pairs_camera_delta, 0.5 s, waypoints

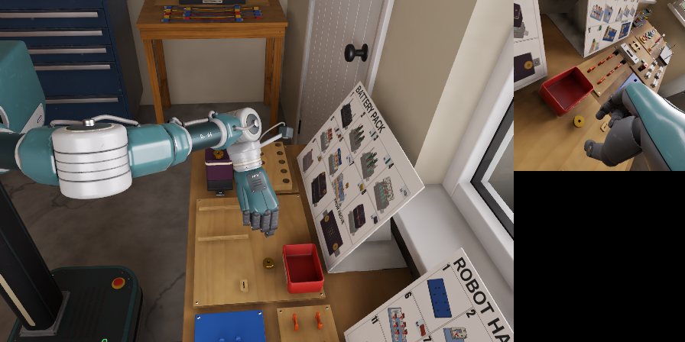R 13 117 860, -3 75 66, 40 61 -68, 21, tips 15 21 124, 15 71 125, 6 44 74, -10 40 66, -21 39 59. Camera 758, 2 -76 -65

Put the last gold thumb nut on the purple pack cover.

position x=+14 y=+71 z=+18 rotation rx=-0.1 ry=+0.2 rz=-0.1 grip=-1 thumb thumb_x=+0 thumb_y=+0 thumb_z=+0 index index_x=+0 index_y=+1 index_z=+0 middle middle_x=+0 middle_y=-1 middle_z=+1 ring ring_x=+1 ring_y=+0 ring_z=+0 little little_x=+0 little_y=+1 little_z=+0
